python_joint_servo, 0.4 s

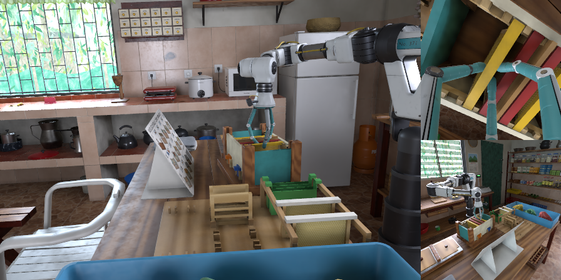R joints 76 81 -84 117 -97 81 -41, 392 -340 153, 5 2 -100, -21 -98 -3, 19, tips 0 -16 200, 13 9 200, -12 9 199. Torso joints 419. Base. Camera 1018 672 496, -36 -90 -26, -92 38 -4
arm.servo_j([1.327, 1.414, -1.459, 2.048, -1.686, 1.417, -0.719])
arm.gripper.move(0.019)
arm.move_thumb(0.000, -0.016, 0.200)
arm.move_index(0.013, 0.009, 0.200)
arm.move_middle(-0.012, 0.009, 0.199)
torso.move(0.419)
base.move(0.000, 0.000, 0.000)

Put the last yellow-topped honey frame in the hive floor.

arm.servo_j([1.326, 1.416, -1.457, 2.040, -1.682, 1.418, -0.729])
arm.gripper.move(0.017)
arm.move_thumb(0.000, -0.015, 0.200)
arm.move_index(0.013, 0.008, 0.200)
arm.move_middle(-0.013, 0.008, 0.200)
